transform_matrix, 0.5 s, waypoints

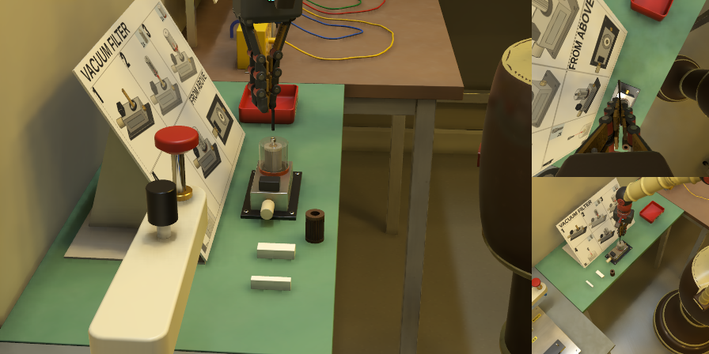R 494 300 143, 2 5 -100, -78 -62 -4, 2. Camera 76 1458 616, 31 -84 -44, -94 -33 -1
matrix: 0.622 -0.783 0.016 0.494 -0.783 -0.620 0.049 0.300 -0.028 -0.043 -0.999 0.143; gripper: 0.002

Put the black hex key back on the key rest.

matrix: 0.871 -0.492 -0.003 0.504 -0.491 -0.870 0.049 0.307 -0.027 -0.041 -0.999 0.139; gripper: 0.000
